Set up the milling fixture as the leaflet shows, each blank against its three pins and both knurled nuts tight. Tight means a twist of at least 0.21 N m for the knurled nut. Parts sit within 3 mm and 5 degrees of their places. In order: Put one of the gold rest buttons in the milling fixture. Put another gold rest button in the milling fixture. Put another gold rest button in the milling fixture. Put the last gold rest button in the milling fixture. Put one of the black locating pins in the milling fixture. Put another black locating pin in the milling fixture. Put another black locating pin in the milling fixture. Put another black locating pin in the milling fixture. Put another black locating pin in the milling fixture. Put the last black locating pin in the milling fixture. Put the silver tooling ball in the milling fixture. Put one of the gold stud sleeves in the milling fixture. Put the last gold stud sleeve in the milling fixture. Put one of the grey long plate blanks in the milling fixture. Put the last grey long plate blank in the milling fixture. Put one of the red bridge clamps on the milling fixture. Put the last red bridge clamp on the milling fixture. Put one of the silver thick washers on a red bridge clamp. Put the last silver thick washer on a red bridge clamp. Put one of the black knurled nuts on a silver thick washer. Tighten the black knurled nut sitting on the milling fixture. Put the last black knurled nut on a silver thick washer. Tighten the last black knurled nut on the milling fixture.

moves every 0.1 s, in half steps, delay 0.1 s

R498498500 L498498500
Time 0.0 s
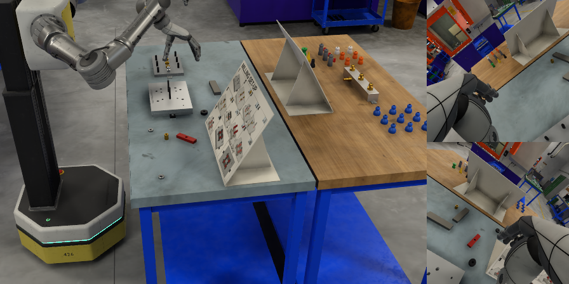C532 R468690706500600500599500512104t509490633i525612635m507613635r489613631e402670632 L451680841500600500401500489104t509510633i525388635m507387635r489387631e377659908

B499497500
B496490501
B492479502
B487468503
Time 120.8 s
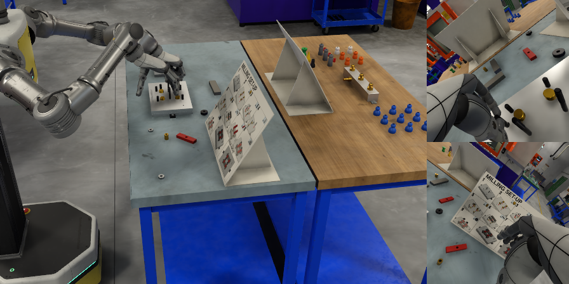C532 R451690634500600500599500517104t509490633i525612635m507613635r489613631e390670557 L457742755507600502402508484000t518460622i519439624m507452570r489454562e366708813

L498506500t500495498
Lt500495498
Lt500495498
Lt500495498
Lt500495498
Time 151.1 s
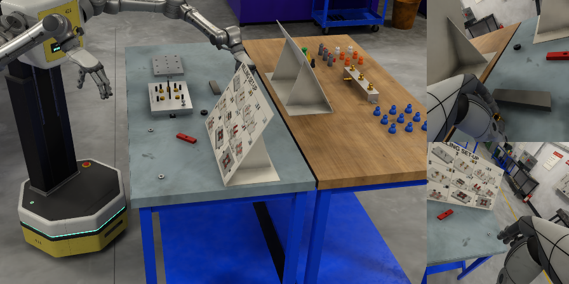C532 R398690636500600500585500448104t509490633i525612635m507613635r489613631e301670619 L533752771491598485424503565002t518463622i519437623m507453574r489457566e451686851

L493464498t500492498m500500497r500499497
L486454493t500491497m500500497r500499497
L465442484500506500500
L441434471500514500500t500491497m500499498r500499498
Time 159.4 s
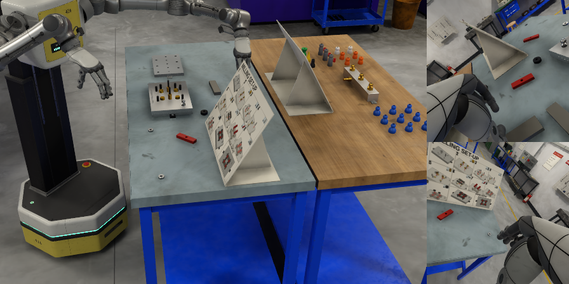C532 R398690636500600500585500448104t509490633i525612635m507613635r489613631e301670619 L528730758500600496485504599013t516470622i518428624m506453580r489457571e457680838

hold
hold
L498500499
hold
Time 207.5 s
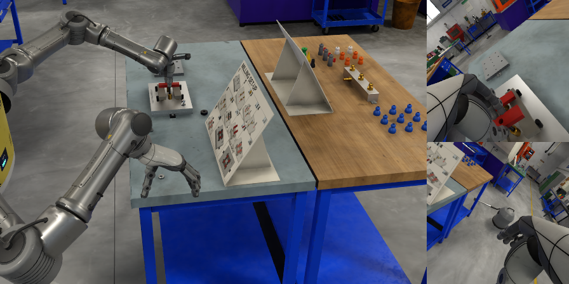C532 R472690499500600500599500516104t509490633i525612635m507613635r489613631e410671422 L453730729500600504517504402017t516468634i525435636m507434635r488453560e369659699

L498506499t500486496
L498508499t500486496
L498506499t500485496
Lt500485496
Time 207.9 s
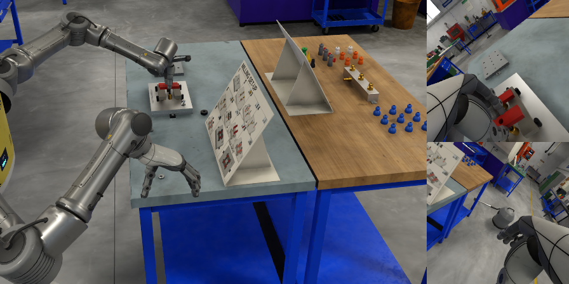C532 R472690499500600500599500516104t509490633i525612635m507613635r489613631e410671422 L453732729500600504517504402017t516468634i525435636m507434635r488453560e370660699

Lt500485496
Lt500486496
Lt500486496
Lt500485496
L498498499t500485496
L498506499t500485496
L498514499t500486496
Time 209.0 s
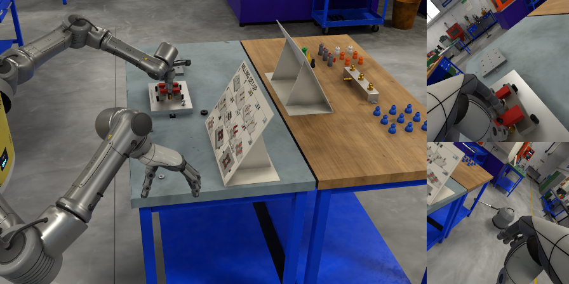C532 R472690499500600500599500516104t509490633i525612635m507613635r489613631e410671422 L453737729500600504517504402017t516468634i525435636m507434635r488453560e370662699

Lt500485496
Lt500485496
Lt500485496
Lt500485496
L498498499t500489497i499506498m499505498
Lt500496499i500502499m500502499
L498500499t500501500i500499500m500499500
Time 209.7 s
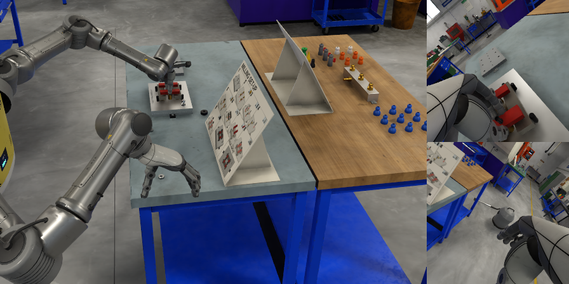C532 R472690499500600500599500516104t509490633i525612635m507613635r489613631e410671422 L453737729500600504517504402017t515468634i525434636m507434635r488453560e370663699

L498498499
L498494499i500499500m500499500
L498478499t500501500i500499500m500499500
L497458495t500503500i500497500m500497500
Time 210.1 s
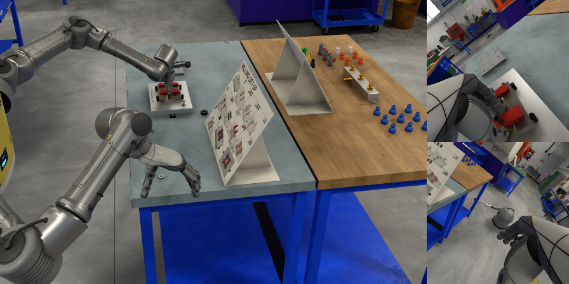C532 R472690499500600500599500516104t509490633i525612635m507613635r489613631e410671422 L453737729500600504517504402021t515470635i526433636m507432635r488453560e370662699

L492440475500502500500t499506500i500492500m500493500r500501503
L484436450500508500500t499504500r501503507
L473448414498520500500r501503507e469462508
L464466385498532500500r501502507
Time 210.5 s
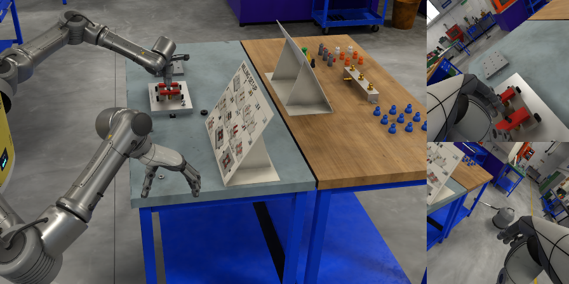C532 R472690499500600500599500516104t509490633i525612635m507613635r489613631e410671422 L451726722500600504513504401032t514474635i526425636m507426635r489455565e365655700

L459482368499542502500
L458496364497546503500r500500503
L461512365497546503500
L462524371497542503500e497502503
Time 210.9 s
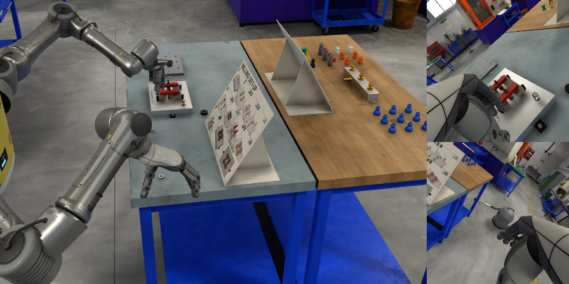C532 R471690499500600500599500516104t509490633i525612635m507613635r489613631e410671422 L443723695501600504483504401033t514474635i526425636m507425635r490456571e358653702

L468542393496530501500e512512499
L477550421496518501500
L485538456
hold
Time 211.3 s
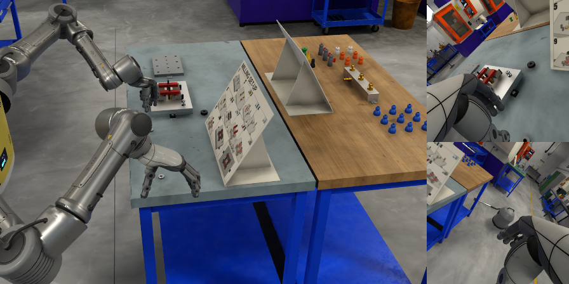C532 R472690499500600500599500516104t509490633i525612635m507613635r489613631e410671422 L438731675501600503465503406033t514474635i526425636m507425635r489456571e360656702

Lt500499500
L498498499
hold
Lt499504500i499495501m499504498
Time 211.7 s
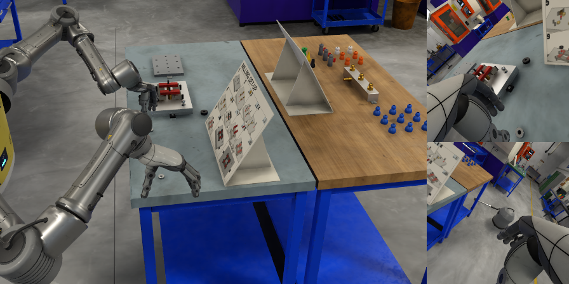C532 R471690499500600500599500516104t509490633i525612635m507613635r489613631e410671422 L437732674501600502465502406032t515474635i526425636m507425635r489456571e360656702

Lt497515502i497482503m498518485
Lt496527501i496472501m499526467
Lt496528499i495471497m501522457
Lt497521497i494481496m501508466
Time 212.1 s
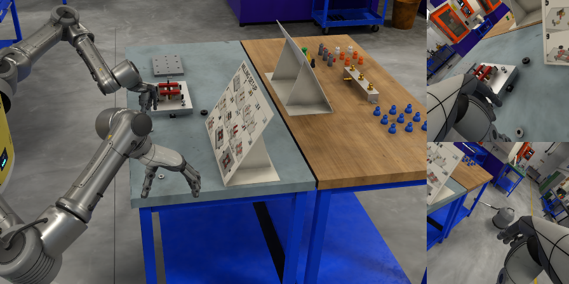C532 R472690499500600500599500516104t509490633i525612635m507613635r489613631e410671422 L438732674501600502465502406053t511494636i522401638m505449610r489456571e360656702

Li495491497m501501479
Lt499505498m500500491
Lm500501496
hold
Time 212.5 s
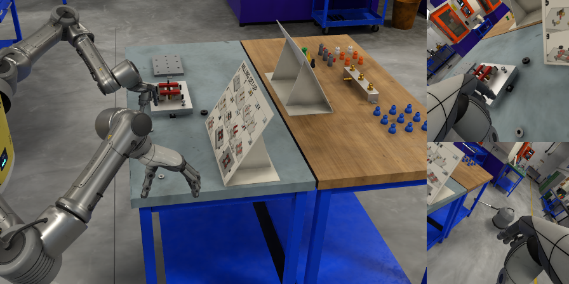C532 R472690499500600500599500516104t509490633i525612635m507613635r489613631e410671422 L438732674501600502465502406072t509509633i517388634m507453581r489456571e360656702

Lt500501500m500500499
hold
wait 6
L498510499t501495501i500507501
L498522499t501492501i499510501
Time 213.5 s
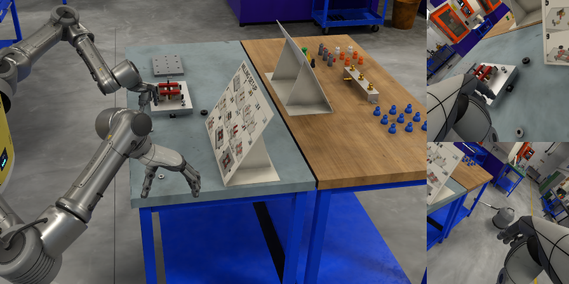C532 R472690499500600500599500516104t509490633i525612635m507613635r489613631e410671422 L438732674501600502465502406073t509510633i517388634m506453580r489456571e361656702

L498528500t502490501i500512501
L498528500498502500500t502490500i500510500
L496526501t502490500i500511497
L496524501t502490496i500511493
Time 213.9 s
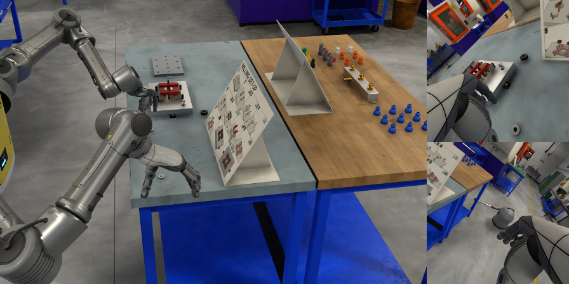C532 R472690499500600500599500516104t509490633i525612635m507613635r489613631e410671422 L438738674500600501464501407053t511497634i516403635m506453580r489456571e361659702

L498522500t502490493i500510490
L498516499t502490490i500509491
L500514498t502491491i500509495
L498514499t502490495i501509499
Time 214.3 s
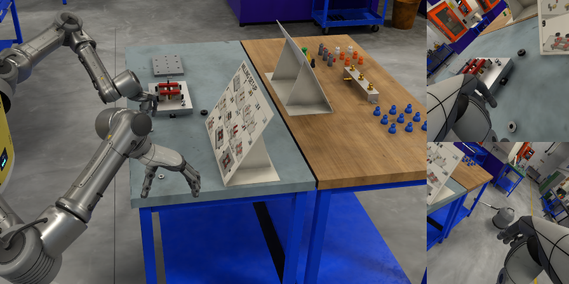C532 R472690499500600500599500516104t509490633i525612635m507613635r489613631e410671422 L437743674500600501464501407032t514484626i516418624m506453580r489456571e362662702

L498514499t502492498i501504500
L498512500t501494500i500504500
L498506500t501496500i500502500
L498502500t498505503i500504499m500500499
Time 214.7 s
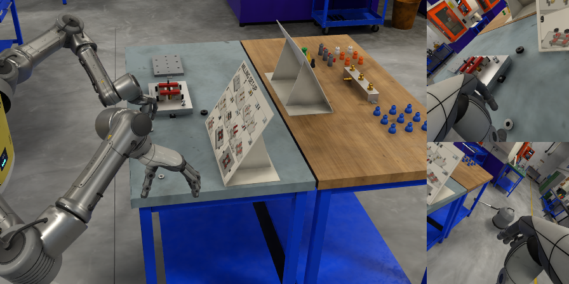C532 R472690499500600500599500516104t509490633i525612635m507613635r489613631e410671422 L437746674500600501464501407020t516475622i517425624m506453580r489456571e363663702

Lt500501500i500501500m501500500
Lt500498499m500500501
Lm500500501
L498508500
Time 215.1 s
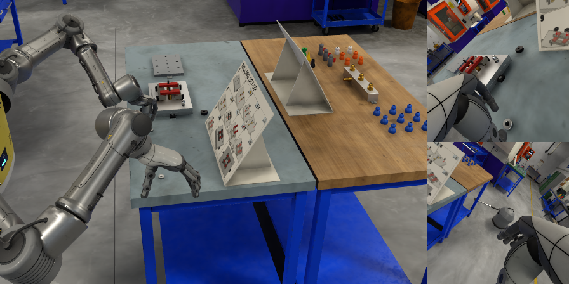C532 R472690499500600500599500516104t509490633i525612635m507613635r489613631e410671422 L437746674500600501464501407019t516475623i517426624m507453580r489456571e363663702

L498518500e511508495
L498526500e513512495
L498528500e513514495
L498522500
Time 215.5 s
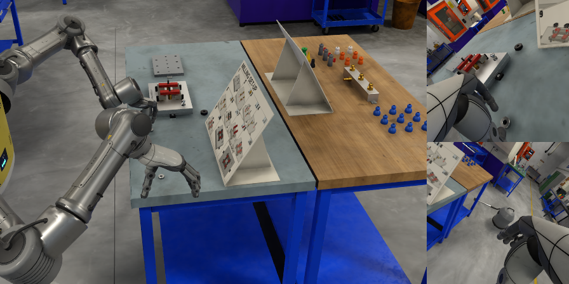C532 R472690499500600500599500516104t509490633i525612635m507613635r489613631e410671422 L438750674500600501464501407017t516473622i517426624m507453580r489456571e364665701

L498516500
hold
L498500499
hold
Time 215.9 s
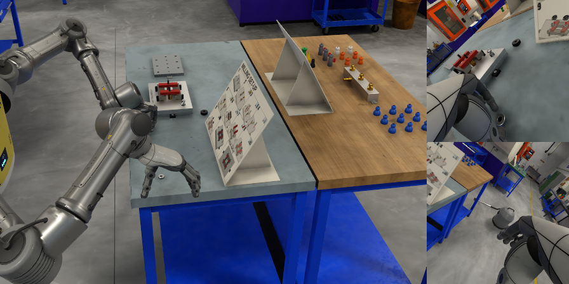C532 R472690499500600500599500516104t509490633i525612635m507613635r489613631e410671422 L438753674500600501464501407017t516473622i517426624m507453580r489456571e365666701

hold
L498498500t500498500i500502500
Lt501495500i501505500
Li501505500
Lt501495500i501505500
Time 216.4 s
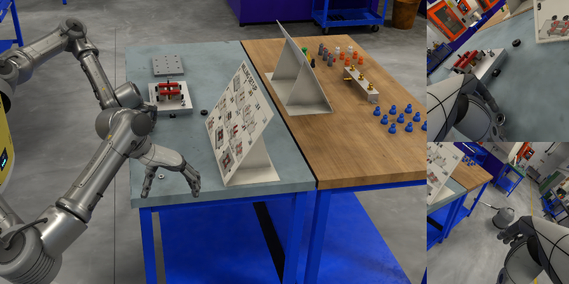C532 R472690499500600500599500516104t509490633i525612635m507613635r489613631e410671422 L437753674500600501464501407011t516469622i518430624m507453580r489456571e365666701

Lt501495500i501505500
Lt501495500i500505500
Lt501495500i500505500
Lt500499500i500501500
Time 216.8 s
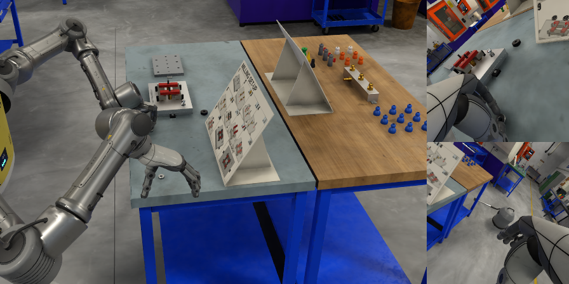C532 R472690499500600500599500516104t509490633i525612635m507613635r489613631e410671422 L437753674500600501464501407005t517465622i518434624m507453580r489456571e365666701

L498500500t500496499i501505498m500500499
Lt500495498i501505497m500500497r500500498
Lt501494498i501506497r500500497
Lt500494498m500500497r500500497
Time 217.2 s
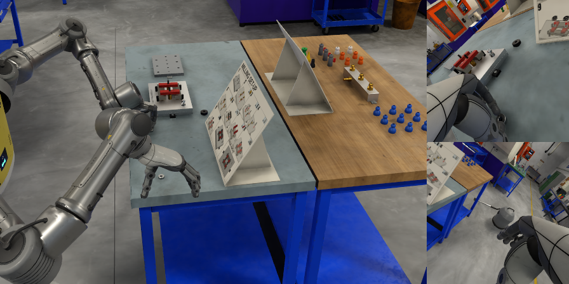C532 R472690499500600500599500516104t509490633i525612635m507613635r489613631e410671422 L437753674500600501464501407004t517465622i519436623m507453578r489456569e365666701

Lt500494498m500500497r500499497
Lt500494498
L498498500
L498488500
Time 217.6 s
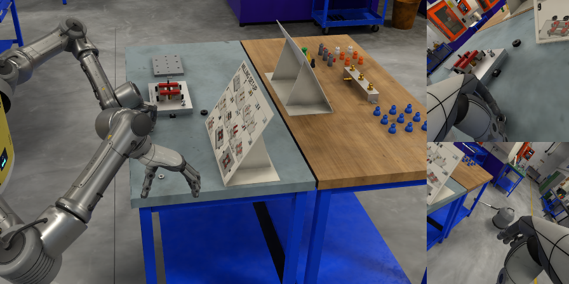C532 R472690499500600500599500516104t509490633i525612635m507613635r489613631e410671422 L437753674500600501464501407004t517465622i519436623m507453575r489455566e365666701

L498478500t500493498m500499499r500500499
L499462502t501493498i501506498m500500497r500500498
L500452510t500494498i500505498m500500497r500500497
L503440530t500494498m500500497
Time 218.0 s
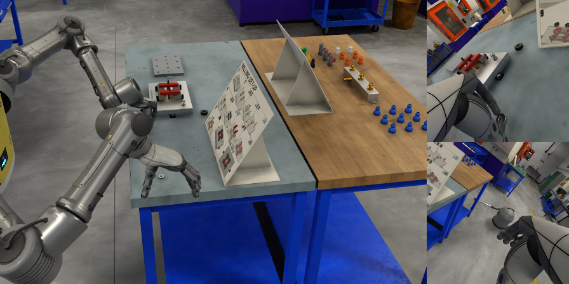C532 R472690499500600500599500516104t509490633i525612635m507613635r489613631e410671422 L438746675501600501464501407004t517464622i519435624m507453573r489455564e362663702

L507434554m500499497r500499498
L512438573t500494498r500499498
L513446587
L515458595502498500500e468474506
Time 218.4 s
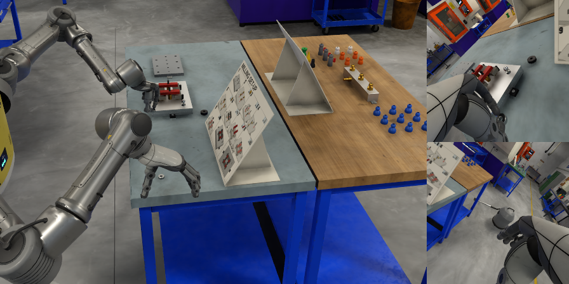C532 R472690499500600500599500516104t509490633i525612635m507613635r489613631e410671422 L440734690500600501464501407004t517464622i518435624m507452570r489454562e354656704

L516466599e476480504
L516474601t500493498i501507498m500500499e484488502
L515480601t500492497i501508497r499499499
L515484603t501491497i502509496m500499498
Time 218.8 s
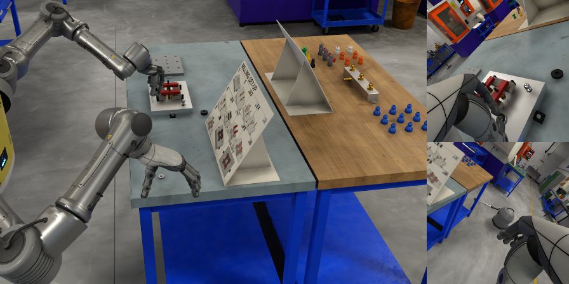C532 R472690499500600500599500516104t509490633i525612635m507613635r489613631e410671422 L444729711500600501465501406004t517464622i518435624m507452569r489454561e350653704

L515486603t500490496i502511495
L515492603t500489496i502512494
L516494601t500488496
L515498593t500488496
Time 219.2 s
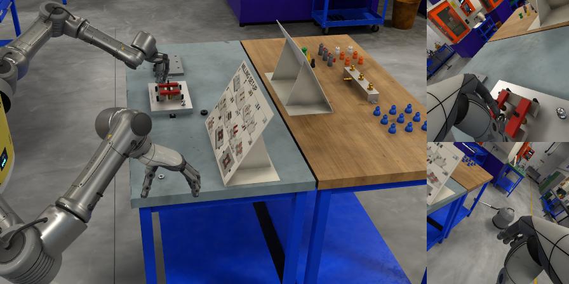C532 R472690499500600500599500516104t509490633i525612635m507613635r489613631e410671422 L448727733500600501465500406004t517464622i518435624m507451568r488453561e350654704

L511504580t500488496e526512496
L507514554t500488496
L505518528t500488496
L500514510t500488496
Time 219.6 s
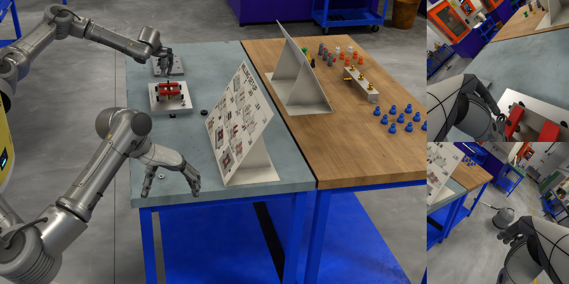C532 R472690499500600500599500516104t509490633i525612635m507613635r489613631e410671422 L450729745500600501465501406004t517464623i518435624m507451568r488453561e354656704

Lt500490496i502511495
Lt500494497i502507496r500500499
Lt499495498i501506497
Lt499495498m500500501r501500500
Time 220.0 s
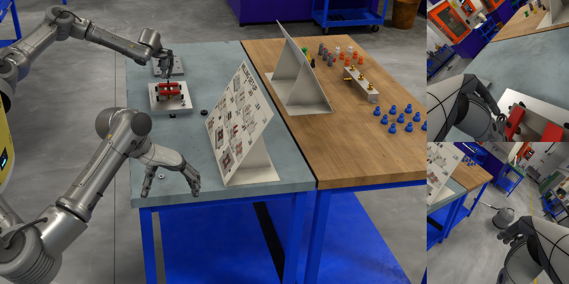C532 R472690499500600500599500516104t509490633i525612635m507613635r489613631e410671422 L450730746500600501465501406004t517464622i519436624m507451568r488453560e354657704

Lt500494498
L499502496t499494498r500500501
L499506496t499494498m500501500
L499508496t499494498
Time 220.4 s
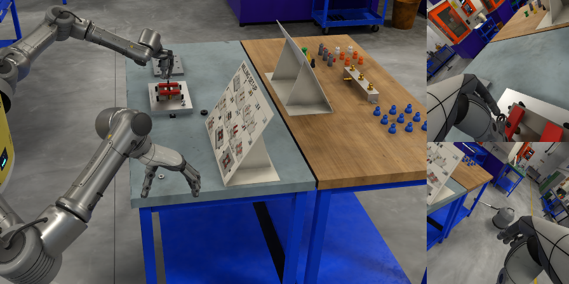C532 R472690499500600500599500516104t509490633i525612635m507613635r489613631e410671422 L450731746500600501465501406004t517464622i518436624m507451568r489453561e354657704

L499508496t499494498
L497508497t499494498
L498508499t499494498
L498506499t499494498
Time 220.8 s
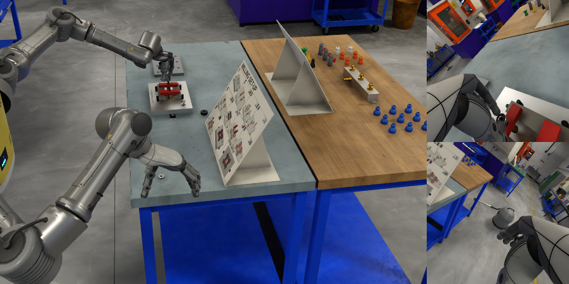C532 R472690499500600500599500516104t509490633i525612635m507613635r489613631e410671422 L450733745500600501465501406004t517464622i518435624m507452568r489453561e355658704

Lt499494498
Lt499494498
Lt499494498
Lt499494498
Lt499494498
Lt499494498
Lt499494498
L498496499t499494498
Lt499494498
Lt499494498
